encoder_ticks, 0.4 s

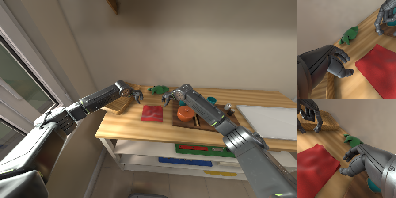R joints 57 27 -56 82 49 -62 36, 635 -69 939, -4 25 -97, 97 23 2, 26, tips 13 19 104, 20 58 105, 5 59 105, -8 34 55, -18 33 50. L joints 67 34 -71 81 60 -53 38, 643 99 939, -3 -25 -97, -97 23 -2, 27, tips 13 -19 104, 20 -58 105, 5 -59 105, -8 -34 55, -18 -33 50. Torso joints 740. Base. Head 4 42. Camera 138 6 1417, 74 5 -67, 7 -100 0
2701,2350,1416,2984,2607,1339,2459,26,13,19,104,20,58,105,5,59,105,-8,34,55,-18,33,50,2813,2430,1239,2966,2731,1448,2485,27,13,-19,104,20,-58,105,5,-59,105,-8,-34,55,-18,-33,50,740,0,0,2048,2094,2525

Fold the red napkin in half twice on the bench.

2704,2357,1420,2989,2615,1332,2456,27,13,19,104,20,58,105,5,59,105,-8,34,54,-18,33,49,2817,2440,1243,2976,2739,1440,2481,26,13,-19,104,20,-58,105,5,-59,105,-8,-34,54,-17,-33,49,740,0,0,2048,2094,2525
